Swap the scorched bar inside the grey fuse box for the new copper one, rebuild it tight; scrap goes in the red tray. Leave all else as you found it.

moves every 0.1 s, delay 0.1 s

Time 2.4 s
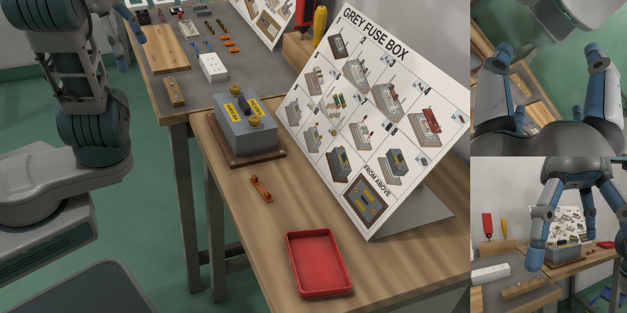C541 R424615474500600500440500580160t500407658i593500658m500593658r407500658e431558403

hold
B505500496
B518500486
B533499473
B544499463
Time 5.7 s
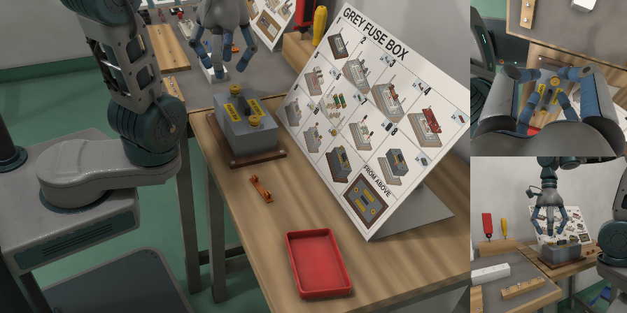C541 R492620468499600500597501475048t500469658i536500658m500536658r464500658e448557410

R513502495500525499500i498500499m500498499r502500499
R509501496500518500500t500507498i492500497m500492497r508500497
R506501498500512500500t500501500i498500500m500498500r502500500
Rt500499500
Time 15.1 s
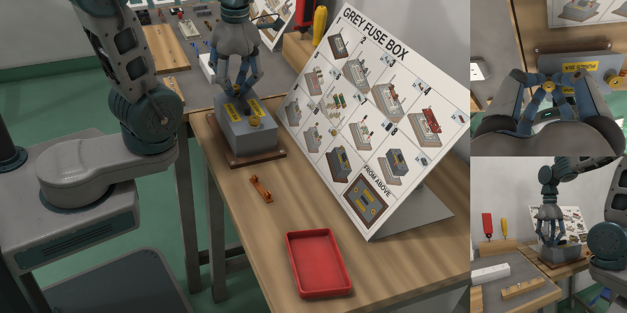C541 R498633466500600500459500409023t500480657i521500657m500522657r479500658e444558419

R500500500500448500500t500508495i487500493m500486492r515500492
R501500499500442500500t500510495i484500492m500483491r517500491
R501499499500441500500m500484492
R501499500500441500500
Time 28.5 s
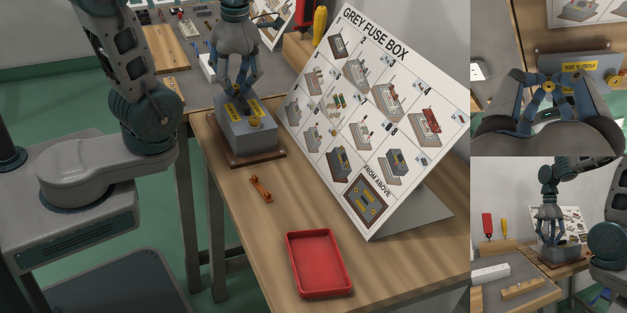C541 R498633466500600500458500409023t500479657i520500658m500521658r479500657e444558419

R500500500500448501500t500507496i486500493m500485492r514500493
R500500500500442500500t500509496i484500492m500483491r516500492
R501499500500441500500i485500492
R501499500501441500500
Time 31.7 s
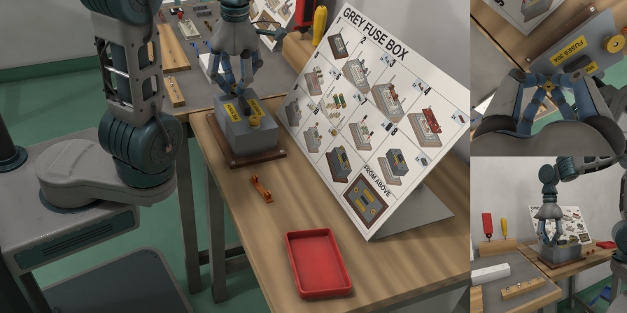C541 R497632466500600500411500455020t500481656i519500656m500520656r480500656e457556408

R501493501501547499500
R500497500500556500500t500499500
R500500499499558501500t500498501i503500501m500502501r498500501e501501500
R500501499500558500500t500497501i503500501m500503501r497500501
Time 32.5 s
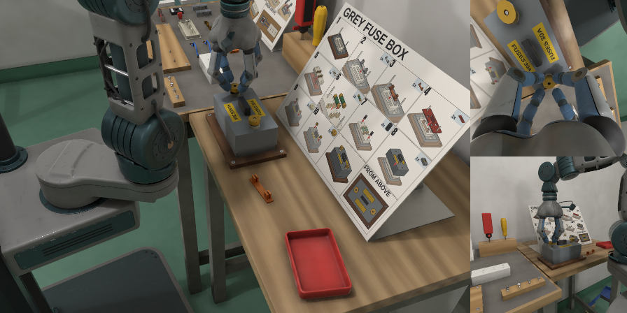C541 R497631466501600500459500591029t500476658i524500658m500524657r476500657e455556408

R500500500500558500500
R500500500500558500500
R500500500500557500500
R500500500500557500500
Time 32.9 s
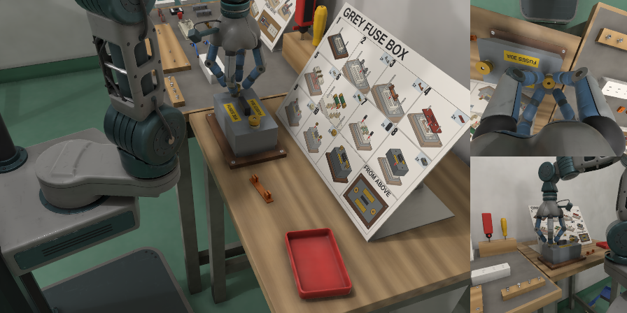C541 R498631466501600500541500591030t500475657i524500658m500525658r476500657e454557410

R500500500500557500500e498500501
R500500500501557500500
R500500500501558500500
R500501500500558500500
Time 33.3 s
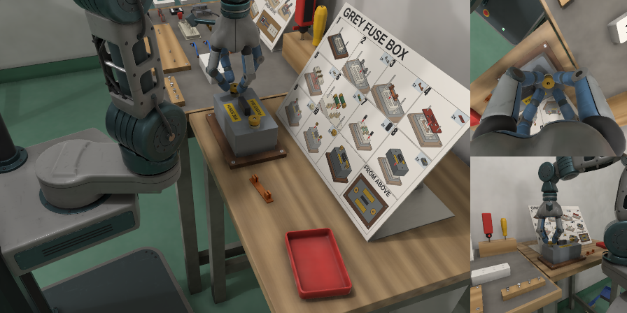C541 R498631466500600500595500530030t500475657i524500658m500525658r476500657e452557411

R500502500500557500500
R500504500500557500500
R499505500500553500500
R500503500500534500500
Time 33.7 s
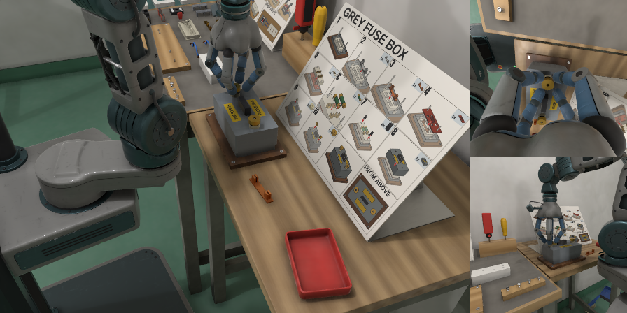C541 R498632466500600500591500459030t500475657i524500658m500525658r476500657e450557413

R500501500500513500500
hold
hold
R500500500t500505500i495500500m500495500r504500500
R500501499500497500500
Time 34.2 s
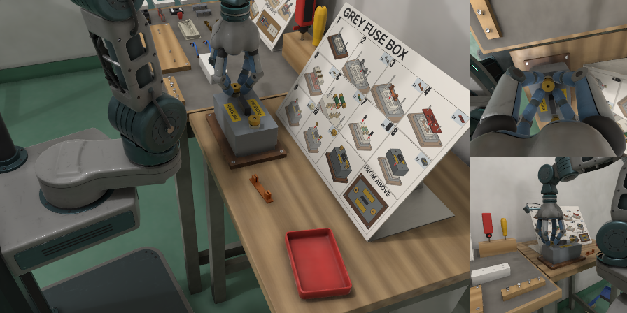C541 R498632466500600500581500442029t500476657i524500658m500524658r477500657e449557414

R500501500500488500500t500501500i498500499m500498499r501500500
R500500500500477500500t500503498i494500497m500494497r505500498
R500500500500462500500t500506497i490500495m500490495r510500496
R500500500500451500500t500509496i485500493m500485493r515500493
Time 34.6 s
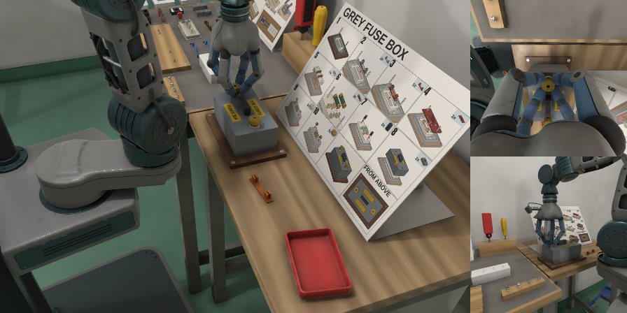C541 R498633466500600499593500462022t500479657i520500657m500520657r479500657e450557413

R500500500500446500500t500509495i485500492m500485492r515500492
R501500500500444500500t500509495i485500492r515500492
R501499500500444500500
R500499500500444500500t500509496
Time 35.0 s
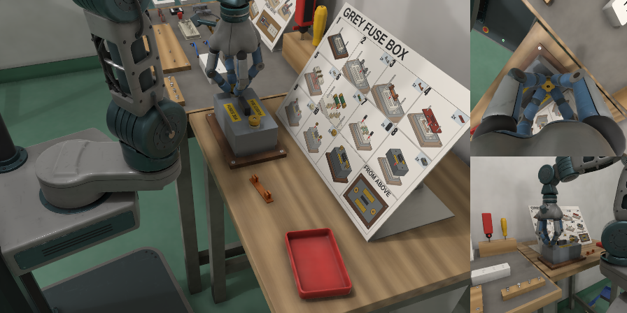C541 R498633466500600500592500540019t500480656i519500656m500518656r481500656e452557411

R501499500500445500500
R501499500500445500500
R501499500500445500500
R501499500500444500500
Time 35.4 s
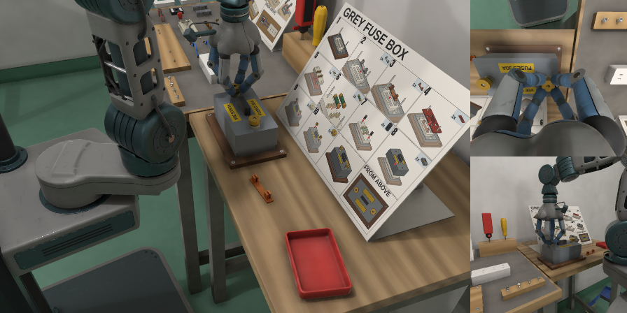C541 R497633466500600500535500594019t500480656i519500656m500518656r481500656e454557410

R501499500500444500500
R501499500500445500500
R501499500500445500500
R501499500500445500500
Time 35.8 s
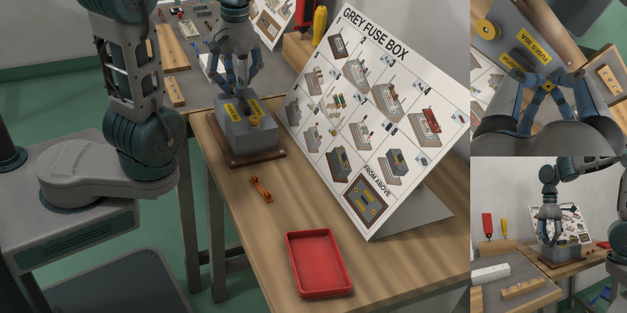C541 R497633466500600500447500585019t500480656i519500656m500518656r481500656e455556409

R501499500500444499500
R501499500500444499500
R501500500500445500500
R501500500500445500500
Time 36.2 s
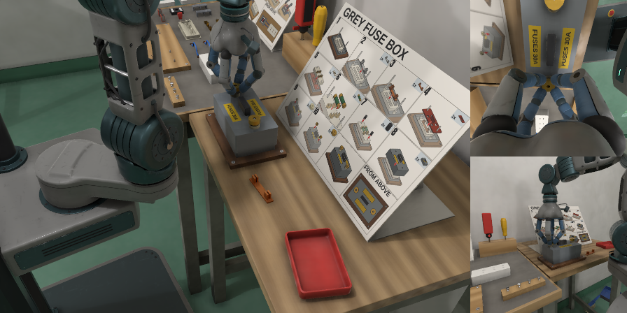C541 R497633466500600500405500530019t500480656i519500656m500518656r481500656e456556408

R501500500500444500500
R501498500501448500500
R501491501501467500500
R501482500500489499500
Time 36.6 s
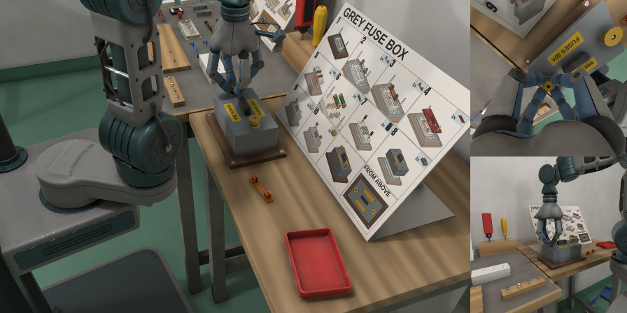C541 R497632466499600500410500456019t500481656i519500656m500518656r481500656e457556408

R503474496500509499500
R506472491500524500500
R510479485500538500500t500507497i486500493m501487494r513500494
R513490482500549500500t500508497i485500492m501486493r514500493e500500493
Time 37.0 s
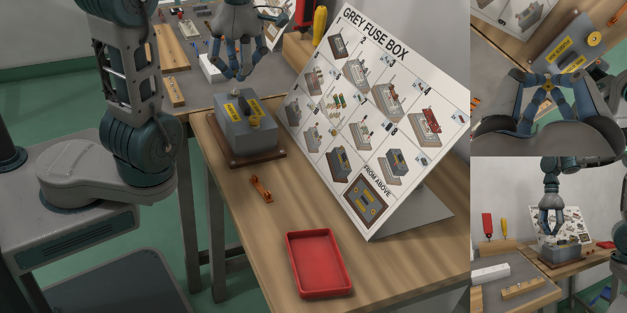C541 R499622463500600501404501474019t500481656i519500656m500518656r481500656e455556406

R514498480500554501500m501486493
R514503479500554501500t500508496m501486493
R514505480500554500500m501486493
R514506480499554500500
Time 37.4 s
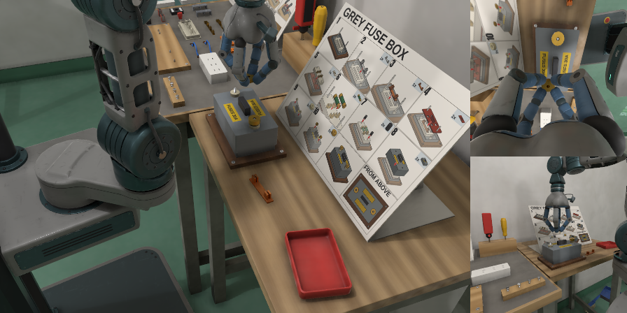C541 R506622454500600501418500557019t500480656i518500656m500518656r481500656e455556403

R513506479499555500500
R513506480500555500500
R513506480500554500500
R514506479500554500500
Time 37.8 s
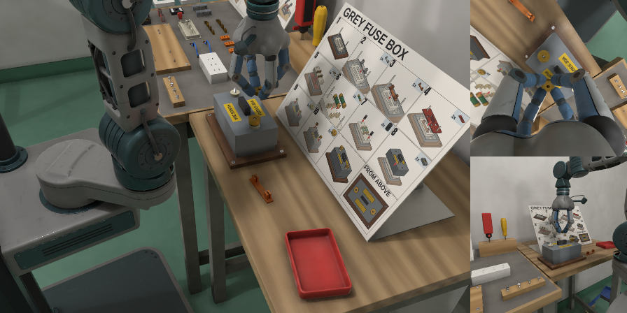C541 R511624447500600500474500597019t500480656i518500656m500518656r481500656e454556403

R514506479499554500500
R514505480500554500500
R513505480500554500500
R513506479499555500500
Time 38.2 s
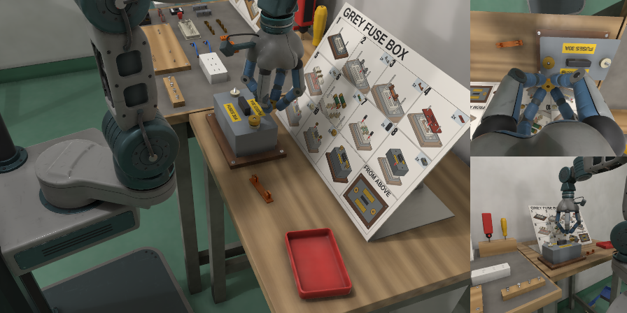C541 R518627437500600500559500581019t500480656i518500656m500518656r481500656e454556404

R513506479499555499500
R514507480500554499500e504500501
R514508480500554500500
R514512479500553500500
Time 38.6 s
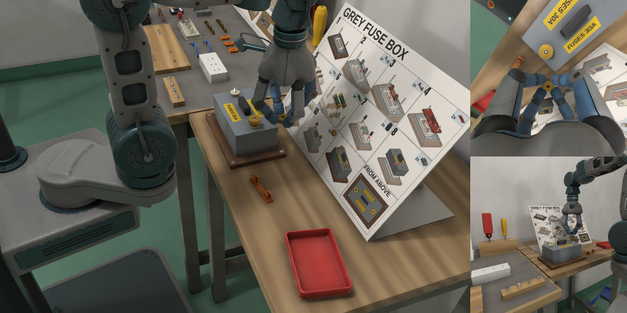C541 R523630428500600500599500514019t500480656i518500656m500518656r481500656e456556405

R513521482500549499500
R510530484500542499500
R506535490500526500500i485499492m501486493r515499492
R502535496500511500500
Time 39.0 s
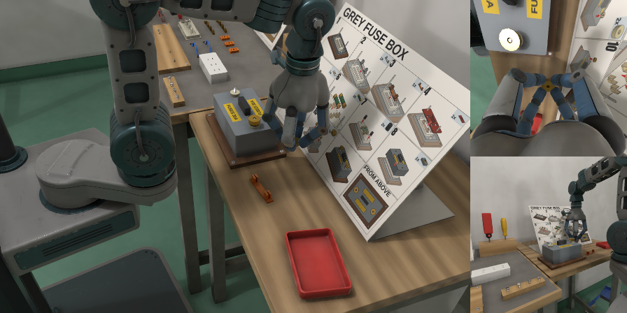C541 R528641422500600500590501457019t500480656i518500656m500518656r481500656e460557407

R500531500
R500526500
R500519500
R500513500
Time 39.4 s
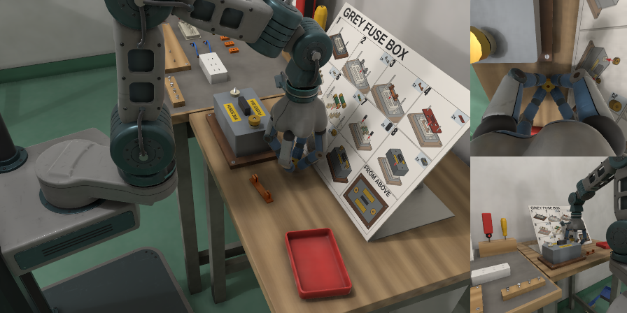C541 R528652421499600500589501455019t500480656i518500656m500518656r481500656e463557408

R500506500
Rt500504498i490499495m501491496r510499495
R500500500i490499495m501491496r510499495
Ri490499495m501491496r510499495
Ri490499495m501491496r510499495
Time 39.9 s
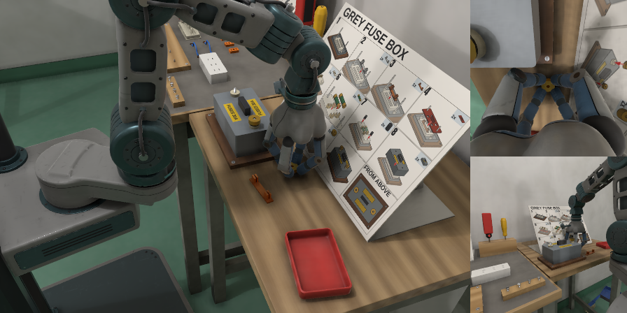C541 R528654421500600500589500455020t500480656i519500656m500518656r480500656e465557408

Rt500502499i495500498m501496498r505500498
R500499500t500500501i499500500m500499500r501500500
Rt500498500i502500500m500502500r498500500
R500499500t500497500i503500500m500503500r497500500
hold
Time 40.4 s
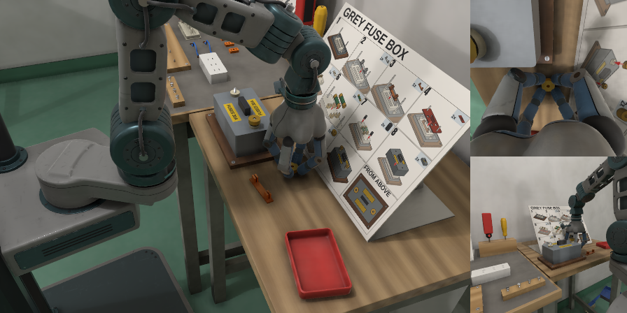C541 R528654421500600500589500455024t500478656i521500656m500520656r478500657e464557408

hold
Ri503500500m500503500r498500500
R500498500t500498501i503500501m500504501r497500501
R500491500i503500501
R500482500t500498501i503500501
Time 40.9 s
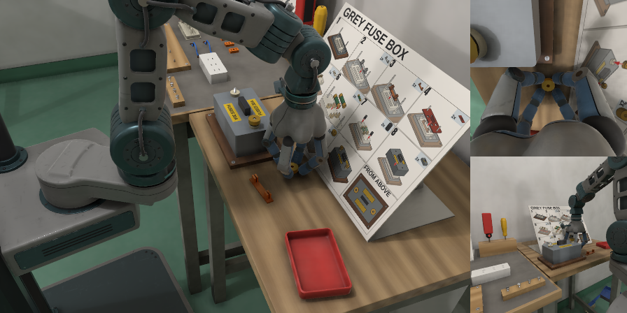C541 R528653421500600500589500455029t500476657i524500657m500524657r476500657e464557408

R499470500500501500500
R498461501500504500500m500501500r499500500
R493459505500518500500e484499499
R487462510500535501500
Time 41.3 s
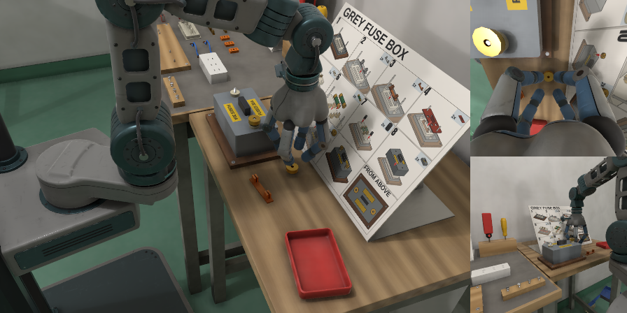C541 R528642421500600500588500453032t500474657i526500657m500525657r475500657e459556408

R483471513500546501500
R481480515500552501500
R480487515500554501500
R479490515500554501500
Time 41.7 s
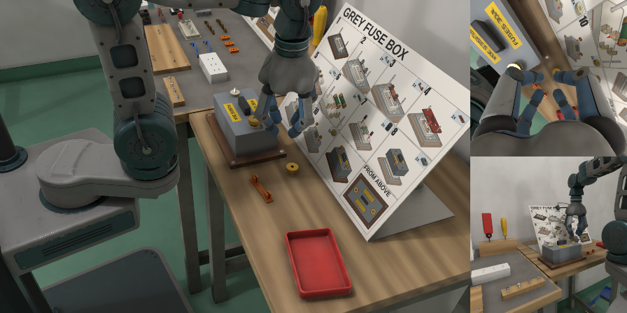C541 R520629427500600500536500407033t500474657i526500657m500526657r474500657e449557412

R479491515500554501500
R480491514500554500500e481504512
R481495513500550500500
R483502512500544501500
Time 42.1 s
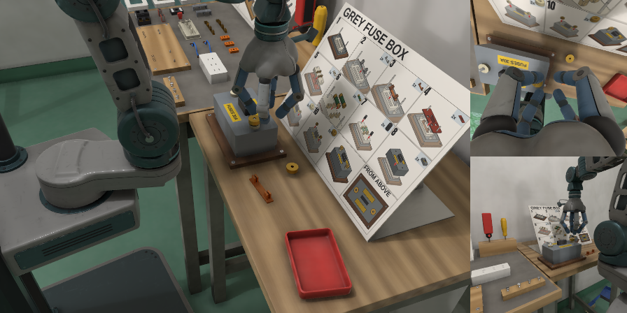C541 R513625432500600501469501405033t500474657i526500657m500526657r474500657e442558416

R490512509500529501500
R496520504500513500500
R499519500500504500500
R499513500
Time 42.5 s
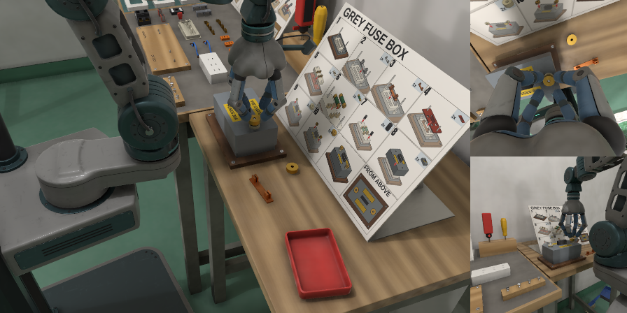C541 R508631436500600501431501428033t500474657i526500657m500526657r474500657e437559420

R500507500
hold
hold
hold
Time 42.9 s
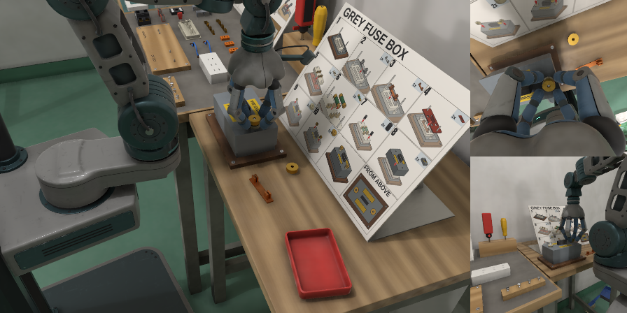C541 R508633436500600501430501428033t500474657i526500657m500526657r474500657e438559420

R500500500500499500500t500512500i488500500m500489500r512500500
R500500500500497500500
R500500500500488500500t500512500i488500500m500489500r512500500
R500500500500476500500t500502499i498500499m500499499r502500499
R500501500499460500500t500512492i482500489m500482489r518500489
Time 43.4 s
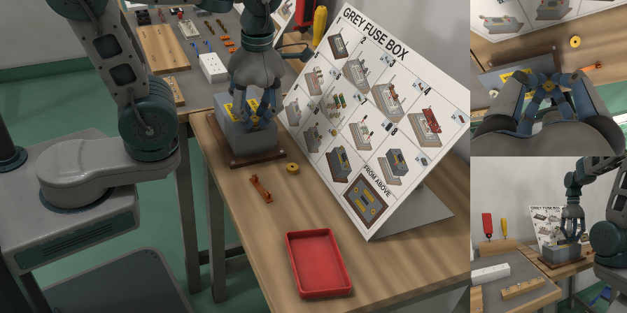C541 R508633436500600501444501417020t500481659i520500659m500521659r480500660e438559419

R500501500499447500500t500522485i467500477m500467478r533500477e506499482
R500501500500441501500t500529480i459500467m500459468r542500467
R500500499500440501500t500528482i460500469m500460470r540500469
R500499499500439500500t500527482
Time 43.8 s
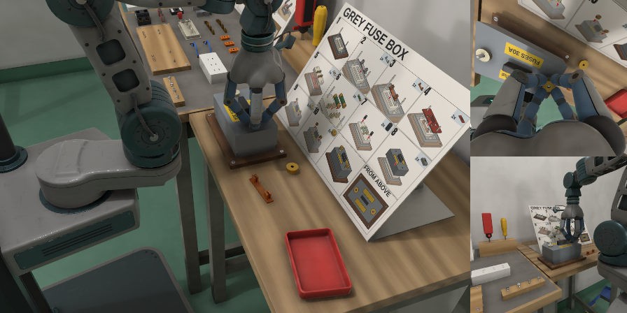C541 R508634436500600500511500401017t500483657i518500657m500519657r482500657e440558414

R500499499501439500500i461500470
R500499499501440500500
R500499499500440500500
R501499500500440500500e508498484
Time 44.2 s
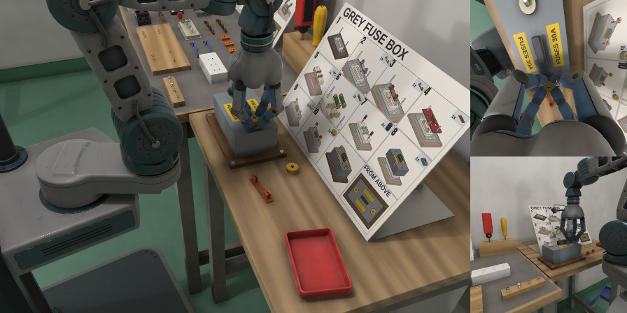C541 R508633436500600500584500445017t500483657i518500657m500519657r482500657e442558408

R501499500500440500500
R501499500500439500500
R501499500500439500500
R501499500500440501500
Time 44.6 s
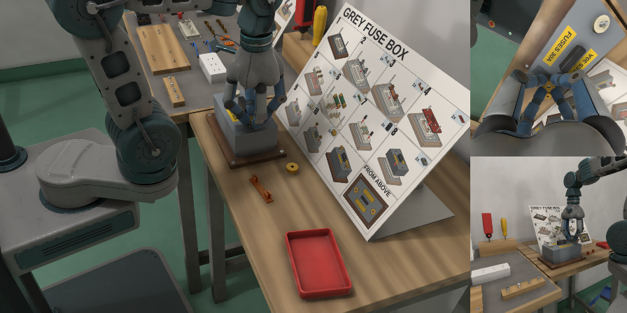C541 R507633436500600500591500540017t500483657i518500657m500519657r482500657e445557401

R501500500500440501500
R501500500500440500500
R501499500500439500500
R501500501500439500500
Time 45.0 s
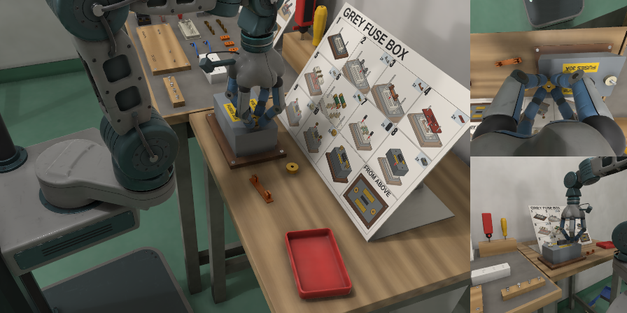C541 R507633436500600500527500596017t500483657i518500657m500519657r482500657e447557398

R501500501500440500500
R501500501500440500500
R500500501500440500500
R500499501500439500500
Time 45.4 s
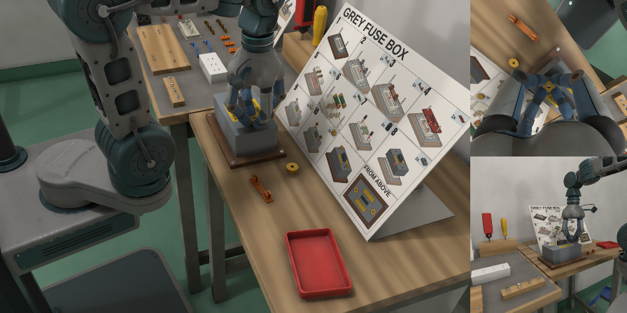C541 R507633436500600500453500588017t500483657i518500657m500519657r482500657e449557396

R500499501500439500500
R500499501500440500500
R500499500500444500500
R500499500500464499500
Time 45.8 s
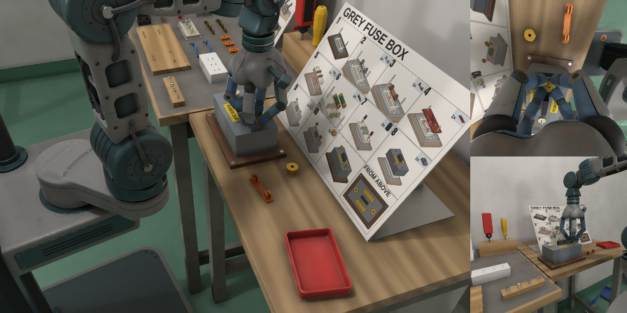C541 R508633436500600500402500520017t500483657i518500657m500519657r482500657e450556395

R500499500500486499500t500526484m500460470r540500469
hold
hold
hold
hold
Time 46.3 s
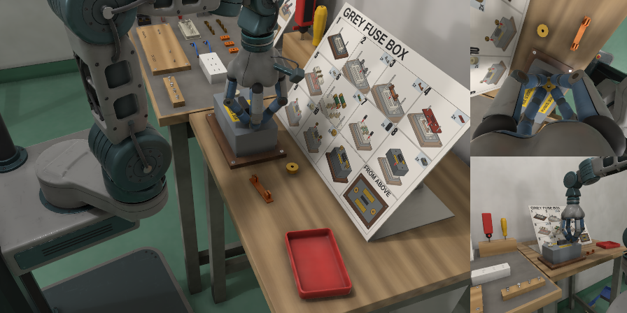C541 R508633436500600500400500498017t500483657i518500657m500519657r482500657e450556395

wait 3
R500496501500504500500t500514493i478500487m500478487r523500487
R500493501500511500500t500499500i501500500m500499500r501500500
R500491501501530500500t500498500i502500500m500502500r498500500
R500490500501549500500t500496500i504500500m500504500r496500500
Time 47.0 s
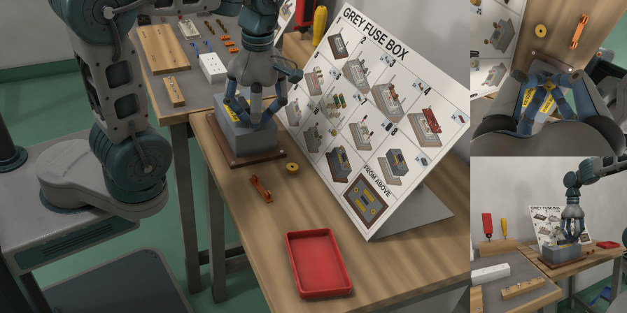C541 R508633436500600500401500511020t500481657i520500658m500520658r481500658e449556395

R500494500500559500500m500504499r495500499
R500500500499561500500t500496500i504500500m500503500r495500500e499501502
R499501500500561500500t500497500m500502500
R499500499500560500500
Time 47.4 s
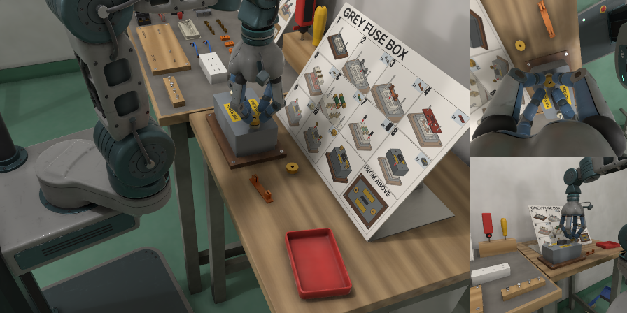C541 R508630436501600500442501581027t500478657i523500658m500523657r476500657e448557396

R500500500500560501500i501500500
R500500501500561501500
R500500500500561500500
R500500500500561500500
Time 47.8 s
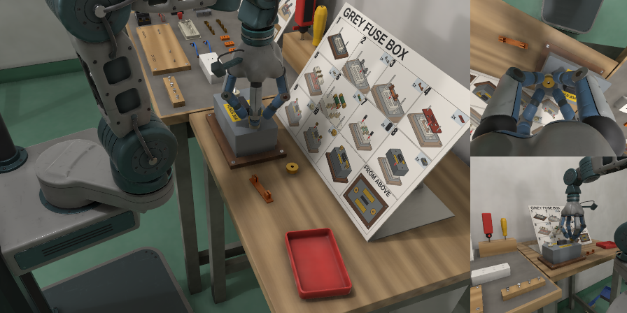C541 R508630436500600500526500597029t500476657i524500658m500524657r476500657e447557398

R500500500500560500500
R500500500500560500500e497501506
R500500500500561500500
R500500500500561500500
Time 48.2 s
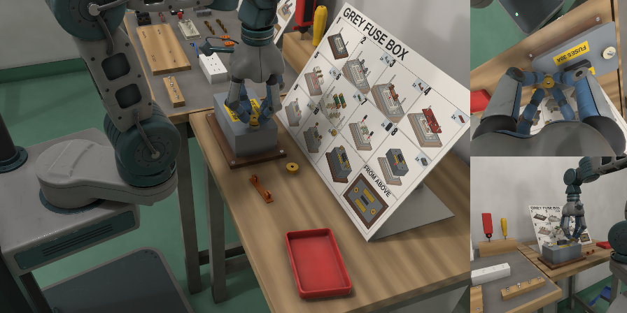C541 R508630436500600500591500541029t500476657i524500658m500524657r476500657e445558401

R500500500500560500500
R500500500500561500500
R500500500500561500500
R500500500500560500500
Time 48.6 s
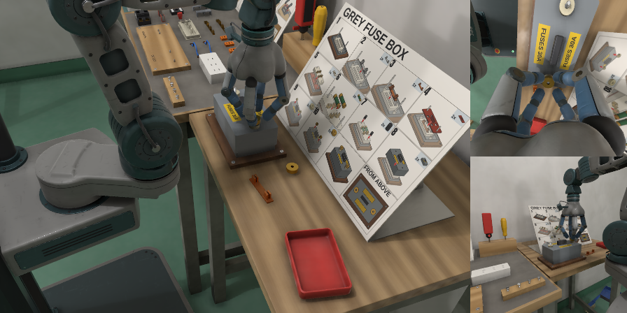C541 R508630436500600500594500465029t500476657i524500658m500524657r476500657e443558405

R500500500500560500500e495501512
R500500500500561500500
R500500500500561500500
R500500500500560500500
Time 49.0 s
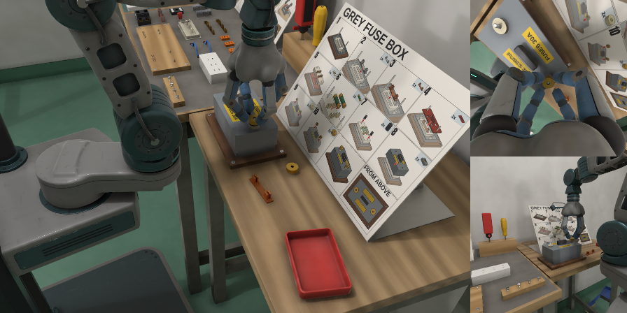C541 R508630436499600500521500402029t500476657i524500658m500524657r476500657e440559413

R500501500500560500500
R500503500499561500500e495500516
R500506500499561500500
R500507500500556500500
